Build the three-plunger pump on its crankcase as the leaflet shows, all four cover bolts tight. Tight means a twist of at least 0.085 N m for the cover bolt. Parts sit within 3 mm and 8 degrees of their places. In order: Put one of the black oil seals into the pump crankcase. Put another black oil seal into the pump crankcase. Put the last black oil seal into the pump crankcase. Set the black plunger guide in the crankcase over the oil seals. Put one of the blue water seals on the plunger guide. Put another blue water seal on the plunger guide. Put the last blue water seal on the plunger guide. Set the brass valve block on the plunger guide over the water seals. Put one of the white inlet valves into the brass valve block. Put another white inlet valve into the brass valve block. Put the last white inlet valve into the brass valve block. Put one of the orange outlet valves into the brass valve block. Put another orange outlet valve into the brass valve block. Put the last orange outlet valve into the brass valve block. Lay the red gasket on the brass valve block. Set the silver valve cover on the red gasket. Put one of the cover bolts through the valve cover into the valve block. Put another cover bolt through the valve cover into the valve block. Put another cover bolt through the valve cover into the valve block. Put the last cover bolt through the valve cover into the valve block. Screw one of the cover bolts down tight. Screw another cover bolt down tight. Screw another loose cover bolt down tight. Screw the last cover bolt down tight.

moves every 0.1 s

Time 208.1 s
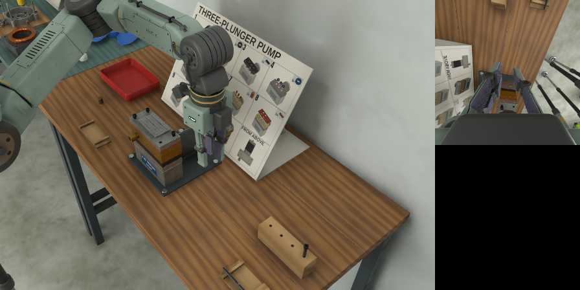C544 R496666411499600500433500426024e431617476

R540508465500504499500e540504469
R541508465500504499500e539506466
R540508465500505499500e536506464
R541509464499505499500e534507461
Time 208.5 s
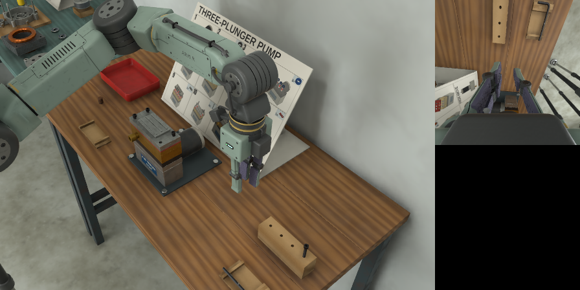C544 R513669396499600500428499430024e448619461

R541509463499505499500
R541509464500504498500
R540509466500504498500
R538509468500504499500e523509453
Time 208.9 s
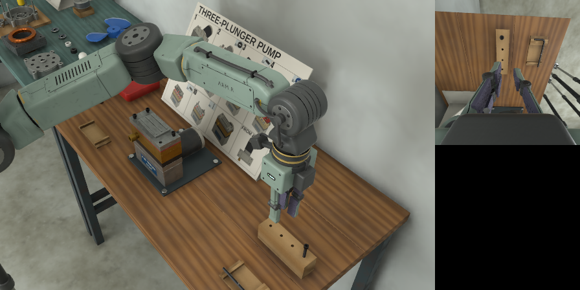C544 R530673380499600500424499435024e462624442

R532509473500504499500e517507458
R525508478e512507466
R519509485
R513510491500501499500
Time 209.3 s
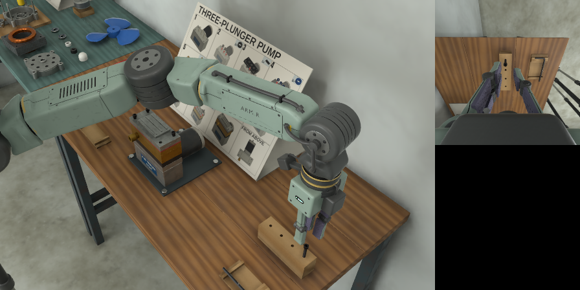C544 R540676372499600500422499437024e468627426

R508508495
R503504498500500499500
hold
hold
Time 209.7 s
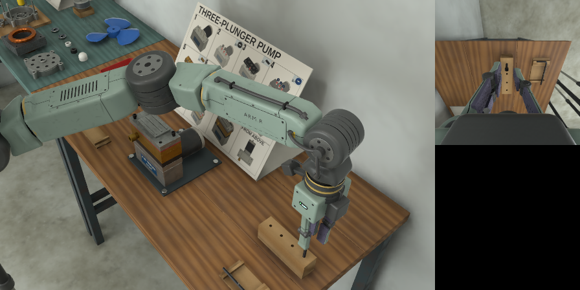C544 R542678371500600500422500438024e469629423

hold
R501508501
R501515501
R501516501
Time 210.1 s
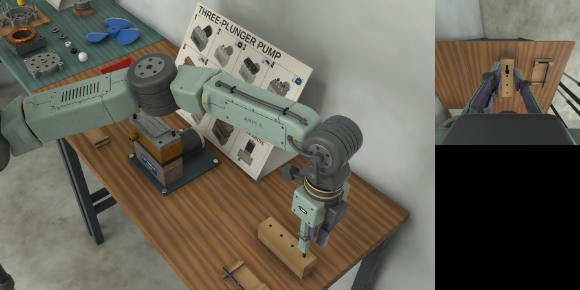C544 R542682371500600500422500438024e469631424

R500511501
R500508500
R500507500
hold
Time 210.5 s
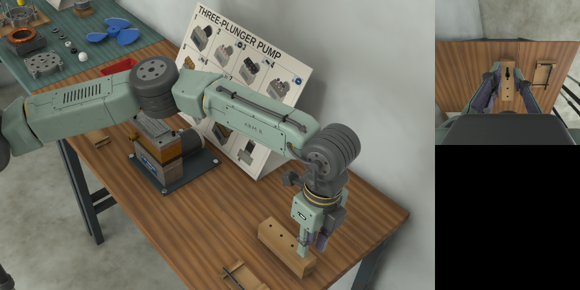C544 R542686371500600500422500438024e470633425

hold
hold
R500500500500500500484
hold
hold
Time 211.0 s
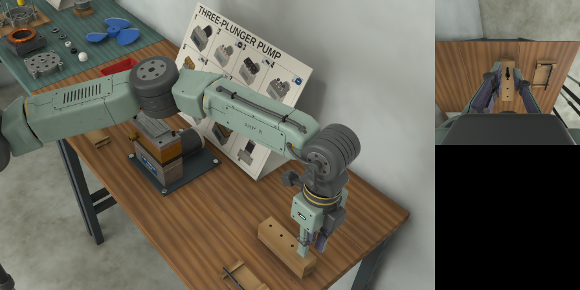C544 R542686371500600500422500438019e470633425

hold
hold
hold
hold
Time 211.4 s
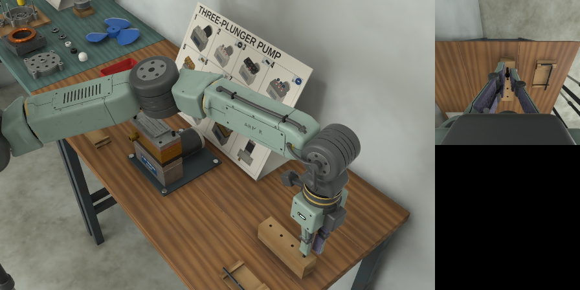C544 R542686371500600500422500438009e470633425

R500500500500500500497
hold
hold
hold
hold
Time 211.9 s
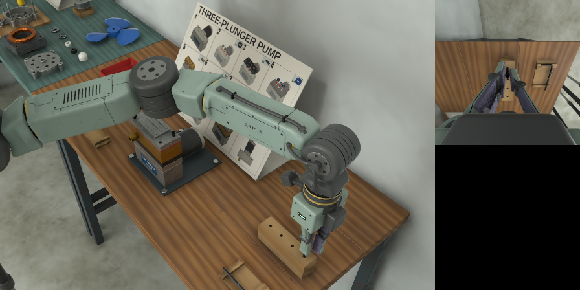C544 R542686371500600500422500438009e470633425

R500486500e499489496
R500471500
R499456500
R495452502
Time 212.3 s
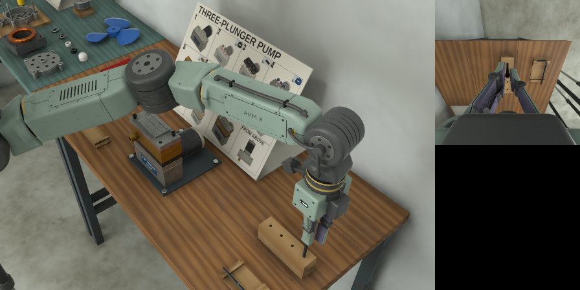C544 R542675371500600500422500438009e469627423

R483457513500503500500
R469469524500505500500e484478539
R461479532500505500500e479481550
R458484533500506501500e476486550
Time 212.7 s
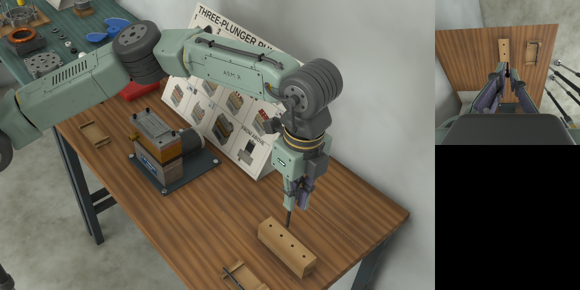C544 R530660380501600500418501442009e462618437

R457487534500506501500e474490548
R456488534500506501500e471492546
R455489535500506501500e469493543
R455489534500506502500e467495540
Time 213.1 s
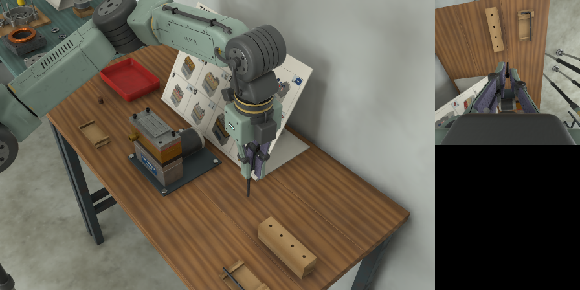C544 R511654395502600500414501450009e449614457

R456490533500506502500e467497537
R457490534500506501500e464499536
R456490535500507501500e463501533
R456489535500506502500e462503531
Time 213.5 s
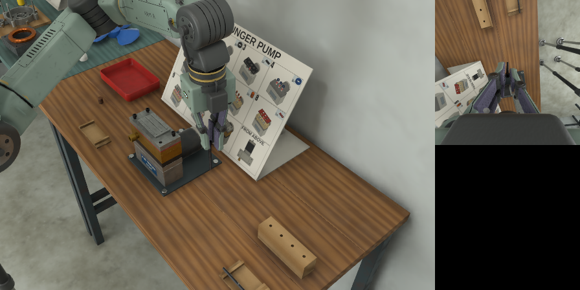C544 R492649409501600500409501458009e433613473

R457489534500506502500e462504528
R457490533500506501500e461507526
R463492529500505501500e466508521
R471495524500504501500e473508515
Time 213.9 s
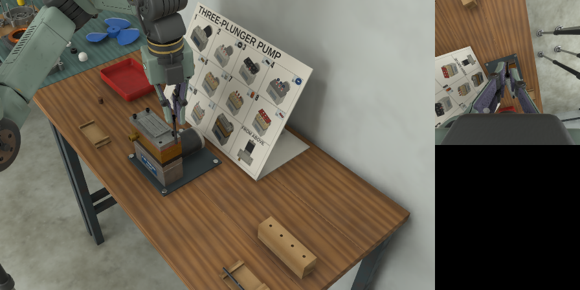C544 R475645422501600500406501466009e416616484

R479499517e479506511
R484502512e480498506
R490505507e483492502
R495507503e488493501
